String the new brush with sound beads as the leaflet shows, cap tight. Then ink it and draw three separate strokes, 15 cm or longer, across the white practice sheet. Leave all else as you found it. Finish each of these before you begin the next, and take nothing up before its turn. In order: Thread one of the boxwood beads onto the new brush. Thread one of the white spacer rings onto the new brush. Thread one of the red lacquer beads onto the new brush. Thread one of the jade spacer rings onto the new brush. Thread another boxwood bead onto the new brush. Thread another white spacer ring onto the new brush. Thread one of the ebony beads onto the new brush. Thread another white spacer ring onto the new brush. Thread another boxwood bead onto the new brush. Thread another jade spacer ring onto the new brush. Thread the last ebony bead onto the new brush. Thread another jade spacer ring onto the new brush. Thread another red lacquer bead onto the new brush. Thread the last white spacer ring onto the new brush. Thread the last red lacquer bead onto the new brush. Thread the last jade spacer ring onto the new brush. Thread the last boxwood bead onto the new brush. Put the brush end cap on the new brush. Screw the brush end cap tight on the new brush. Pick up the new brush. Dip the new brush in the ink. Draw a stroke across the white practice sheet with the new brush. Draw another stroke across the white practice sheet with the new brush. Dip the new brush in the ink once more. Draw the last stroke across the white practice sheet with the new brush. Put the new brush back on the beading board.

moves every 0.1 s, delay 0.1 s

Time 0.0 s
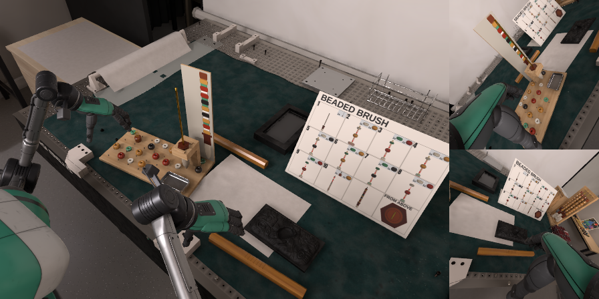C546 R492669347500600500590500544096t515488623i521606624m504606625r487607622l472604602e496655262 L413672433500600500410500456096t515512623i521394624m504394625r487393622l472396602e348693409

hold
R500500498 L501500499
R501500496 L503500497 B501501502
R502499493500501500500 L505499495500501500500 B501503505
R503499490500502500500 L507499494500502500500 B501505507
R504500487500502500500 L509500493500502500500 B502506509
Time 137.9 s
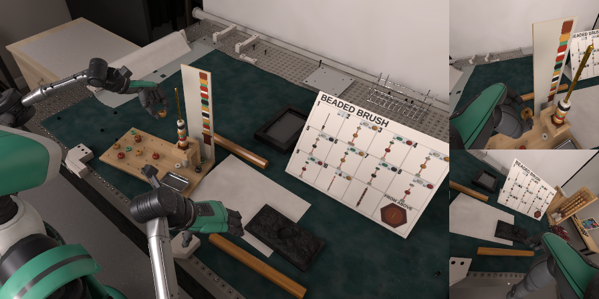C546 R492669347500600500590500544096t515488623i521606624m504606625r487607622l472604602e482656259 L449662452540587470440500420011t516471624i515434625m507456566r490458559l479459553e338661451

L499448485500508500500
L499447486500508500500
L499447487500508500500e517474497
L500448488500508500500
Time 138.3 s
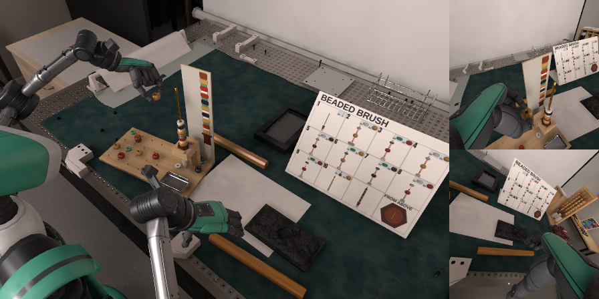C546 R492669347500600500590500544096t515488623i521606624m504606625r487607622l472604602e482656259 L449640447536587466431500427011t516471624i515434625m507456566r490458559l479459553e345652451

L508457489500508500500
L521472489500507500500
L530486491500505500500t501494499i501506499
L531496492
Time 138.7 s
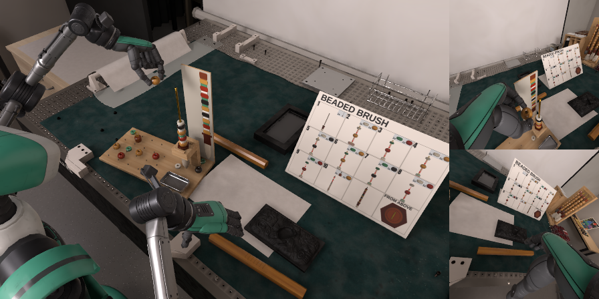C546 R492669347500600500590500544096t515488623i521606624m504606625r487607622l472604602e482656259 L456629443533587463425500434011t516471624i515434625m507456566r490458559l479459553e357644448

L526502494i501507498r500500499
L521503495500500499500t500492498i501509498m500499499l500500499
L515502497t500495499i501505499
L509501498
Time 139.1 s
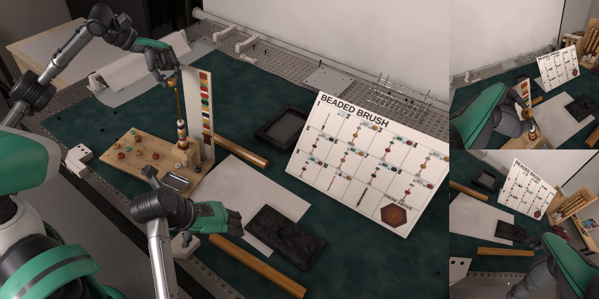C546 R492669347500600500590500544096t515488623i521606624m504606625r487607622l472604602e482656259 L465630440533587462425500434011t516471624i515434625m507455565r490458559l478459553e364643446

L505500499m500501501l500500501
Lr500500501
hold
hold
L499500499
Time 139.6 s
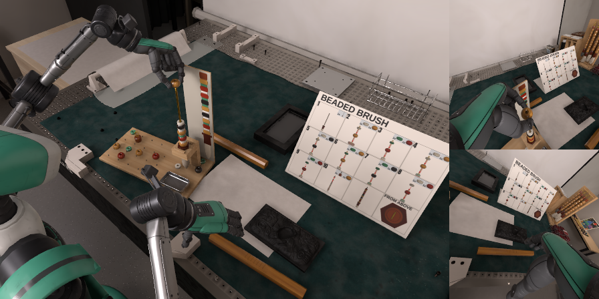C546 R492669347500600500590500544096t515488623i521606624m504606625r487607622l472604602e482656259 L466630440533586462425500434011t516471625i515434625m507456566r490458559l478459554e365643445

L499501499
L500502499
L500503499
L500503499
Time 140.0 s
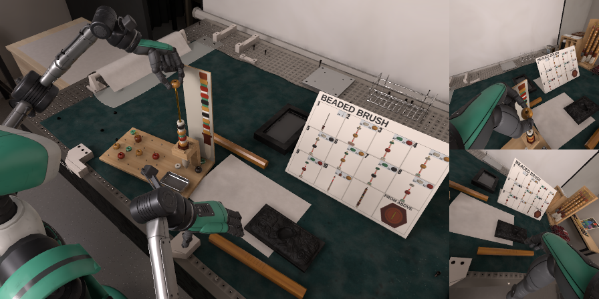C546 R492669347500600500590500544096t515488623i521606624m504606625r487607622l472604602e482656259 L466631440533586462425500434011t516471625i515434625m507456566r490458559l478459554e365643446

L500503500
L499503500
L499503500
L499503500
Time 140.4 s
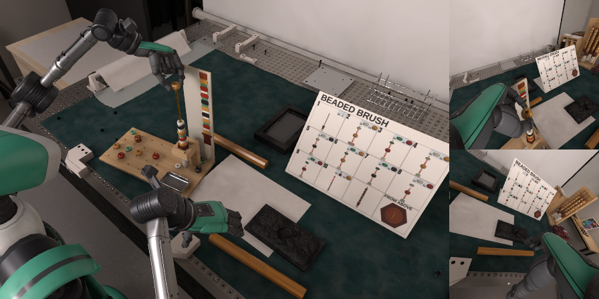C546 R492669347500600500590500544096t515488623i521606624m504606625r487607622l472604602e482656259 L466633440533586462425500434011t516471625i515434625m507456566r490458559l478459554e364644446

L500504500
L500505500
L500504500
L500504500
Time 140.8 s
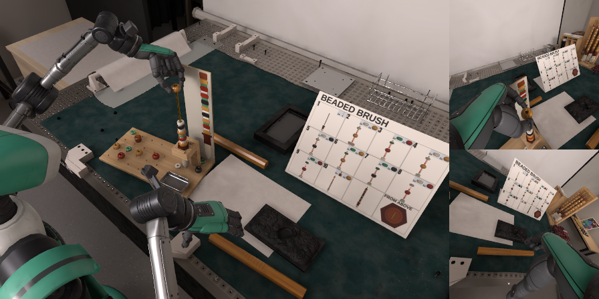C546 R492669347500600500590500544096t515488623i521606624m504606625r487607622l472604602e482656259 L466635440533586462425500434011t516471625i515434625m507456566r490458559l478459554e364645446

L500505499e497499501
L500505499
L500504500
hold
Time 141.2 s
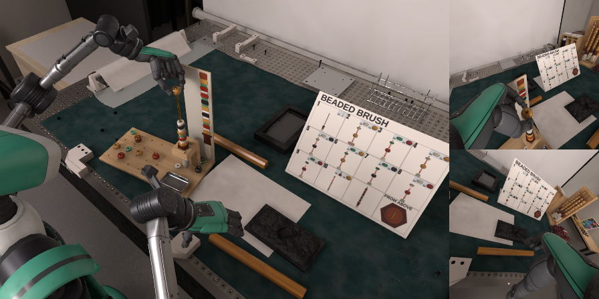C546 R492669347500600500590500544096t515488623i521606624m504606625r487607622l472604602e482656259 L466637440533586462425500434011t516471625i515434625m507456566r490458559l478459554e363646447

hold
hold
Lt501495499i500505499l501500500
Lt501500500i500499500m500500501
Lt500513502i499485502m500500502r500500501l501500501
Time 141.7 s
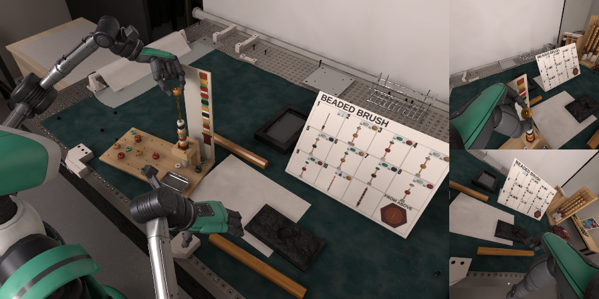C546 R492669347500600500590500544096t515488623i521606624m504606625r487607622l472604602e482656259 L466637440533586462425500434012t517471625i515433626m507456567r490458559l479459554e363646447

Lt499525502i499470501r500501503l500500502
Lt498536498i500467498m499500506r500502504
Lt499527497m499500506r500502504l500500502
Lt499517496i501490497
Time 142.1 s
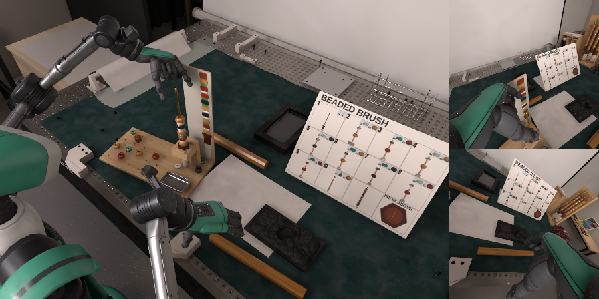C546 R492669347500600500590500544096t515488623i521606624m504606625r487607622l472604602e482656259 L466637440533586462425500434063t515505625i515398625m506457572r490460564l478459556e363646447

Lt500507498m500500502r500500502l500500502
hold
Lr500499501
Li500496499l500501501
Ll501501502
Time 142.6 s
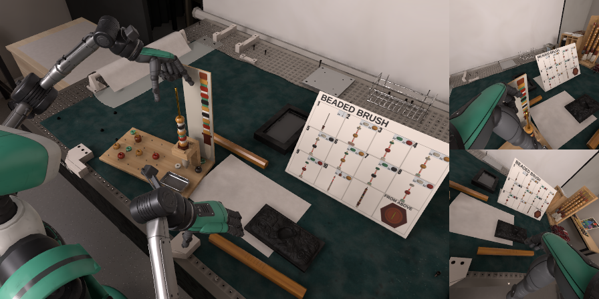C546 R492669347500600500590500544096t515488623i521606624m504606625r487607622l472604602e482656259 L466637440533586462425500434070t515512623i515398625m506457574r490460566l478460558e363646447

hold
hold
L496499504t500495501i500501500
L491499510t500488502i500506502
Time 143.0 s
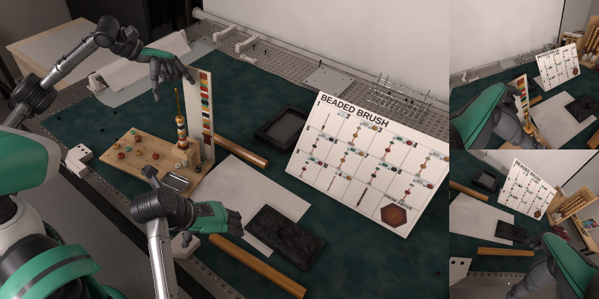C546 R492669347500600500590500544096t515488623i521606624m504606625r487607622l472604602e482656259 L466637440533586462425500434071t515512623i515395624m506457574r490460566l479461560e362646447

L484498516t500485501i500511502
L479499520t500486495i500515498
L473506526502502502500t500489490i500511496
L470515529505504503500t501488484i500509490
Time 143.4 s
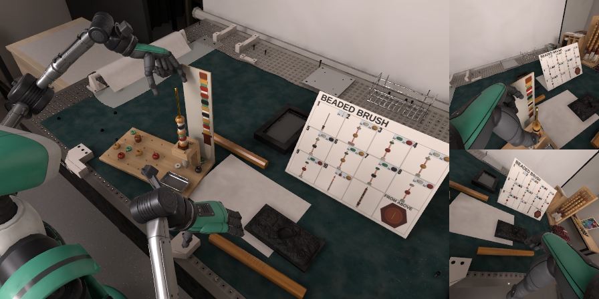C546 R492669347500600500590500544096t515488623i521606624m504606625r487607622l472604602e482656259 L459637447533587463425500434045t515494622i515410624m506457574r490460566l479460560e356648449

L469526528507506504500t501491487i501510484
L470535525507506504500t501489492i501511487
L471539524507506505500t500491497i501510493e469517503
L472539524507507505500t500499499i500501498e469515501
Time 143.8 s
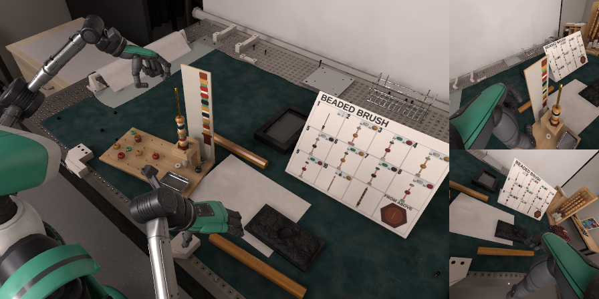C546 R492669347500600500590500544096t515488623i521606624m504606625r487607622l472604602e482656259 L447649459526591469420502440025t517481607i516424608m506457574r490460566l479460560e344655451

L471539524507507505500t500498499i501503499m500500498r500500498l500500499
L471540523508507505500t500499500i500504500m500499500r500500501l500501500
L472537523508506504500m500500501r500500501
L473536522507506504500i500501500m500500501r500500501
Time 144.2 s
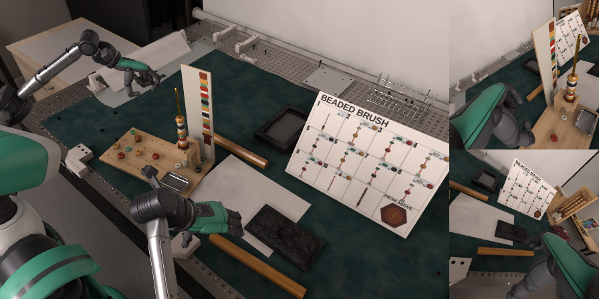C546 R492669347500600500590500544096t515488623i521606624m504606625r487607622l472604602e482656259 L433667470516596478414503450019t516477606i517430608m506456574r490460566l479461560e332662451

L472537520507507505500t500499499i500503499r500500499
L471540519508507505500t500499500i500501500r500500499
L471540520508506504500i500502500
L473540522507506504500i500499500r500500501
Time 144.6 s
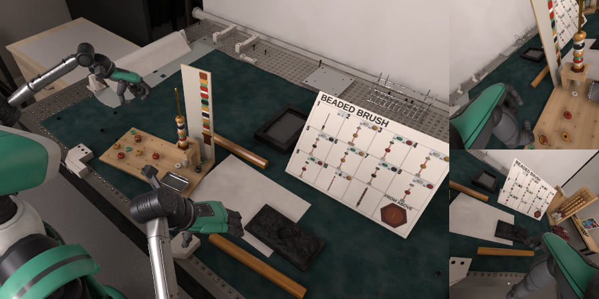C546 R492669347500600500590500544096t515488623i521606624m504606625r487607622l472604602e482656259 L423682478509599487410503457017t516476606i517431607m506456574r490460566l479461560e321666448

L474542522507506505500i500499500
L477544520507506505500
L484545512507506504500e486504494
L491545505505505503500
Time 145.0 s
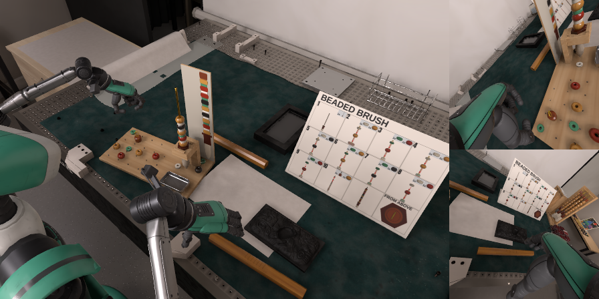C546 R492669347500600500590500544096t515488623i521606624m504606625r487607622l472604602e482656259 L413699487502600496406501466018t516476607i517430607m506456574r490460566l479461560e314669446

L496540501503502502500
L498534500
L499523499
L499515499
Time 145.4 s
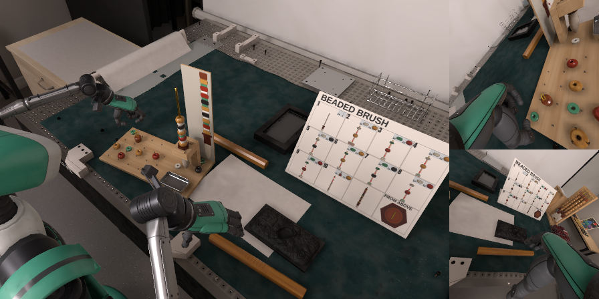C546 R492669347500600500590500544096t515488623i521606624m504606625r487607622l472604602e482656259 L411715488500600500405500468018t516476607i517430607m506456574r490460566l479461560e313672444

L499506499
hold
hold
hold
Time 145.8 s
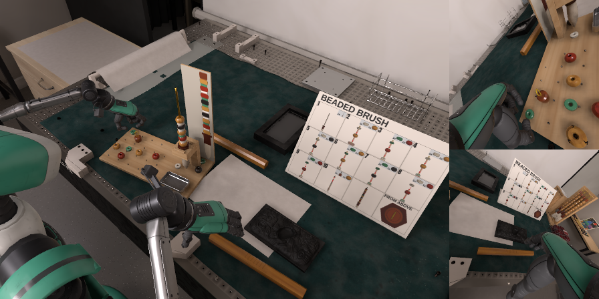C546 R492669347500600500590500544096t515488623i521606624m504606625r487607622l472604602e482656259 L411718488500600500405500468018t516476607i517430607m506456574r490460566l479461560e312672444

L501503500
L501506500
L501508499
L500508500
L500510500
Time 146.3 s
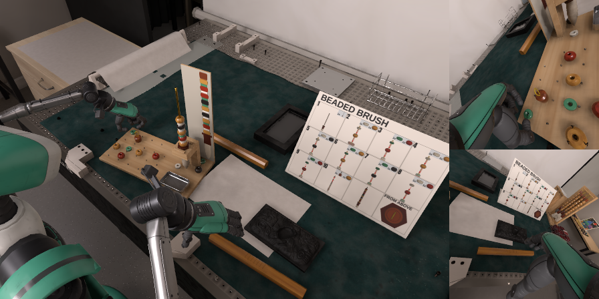C546 R492669347500600500590500544096t515488623i521606624m504606625r487607622l472604602e482656259 L411720488500600500405500468018t516476607i517430607m506456574r490460566l479461560e313673444

L499510500
L499509500
L499506500
hold
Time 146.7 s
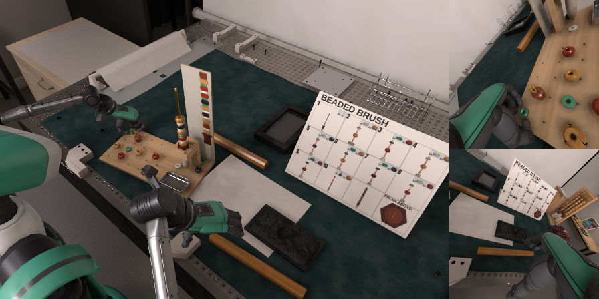C546 R492669347500600500590500544096t515488623i521606624m504606625r487607622l472604602e482656259 L411724488500600500405500468018t516476606i517430607m506456574r490460566l479461560e313674444

L500503499
Lt501500500i500500501
hold
Lt501497500i500502501
Lt501495500i500504501
hold
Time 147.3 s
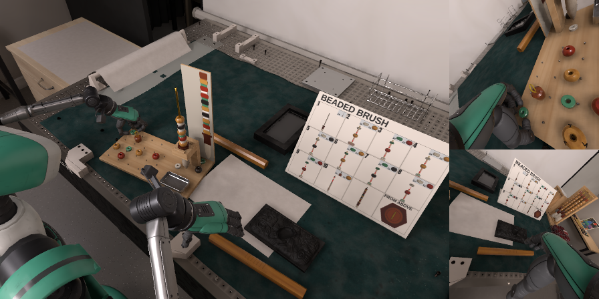C546 R492669347500600500590500544096t515488623i521606624m504606625r487607622l472604602e482656259 L411724488500600500405500468015t517474606i517432607m506456574r490460566l479461560e313674444

Li500504501
Li500504501
L499503500t500498501i500504501
Lt500503500i501504500
